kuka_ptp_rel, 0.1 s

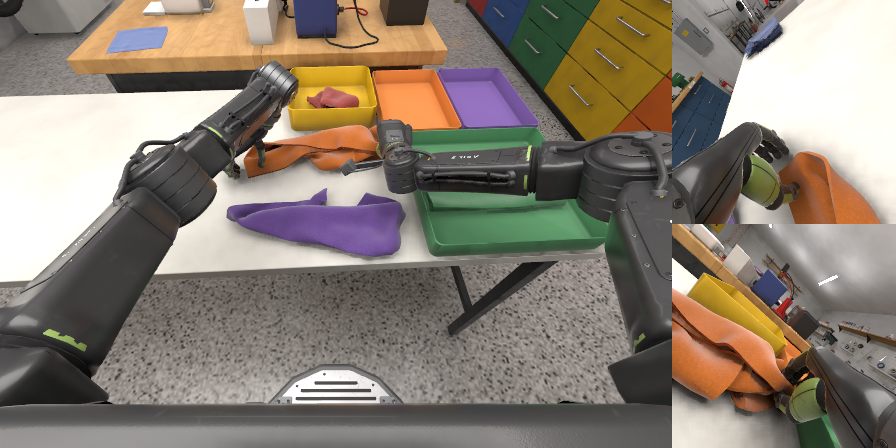R joints 83 27 -112 87 3 -60 104, 664 -120 31, 54 -7 -84, 84 2 54, 4, tips 16 40 122, 21 59 125, 4 59 124, -12 56 122, -28 58 109. L joints 74 3 -62 32 29 -112 124, 612 214 20, 1 0 -100, 26 -97 1, 42, tips 15 -18 124, 21 -75 126, 4 -76 125, -13 -76 121, -27 -78 109. Torso joints 353. Base. Head 0 55. Camera 96 -1 511, 57 0 -82, 0 -100 0

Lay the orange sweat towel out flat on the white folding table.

R: GRIP(0.0)
L: PTP_REL {A1 -0.05, A2 -0.03, A3 0.00, A4 -0.06, A5 -0.02, A6 0.07, A7 0.02}
L: GRIP(41.7)
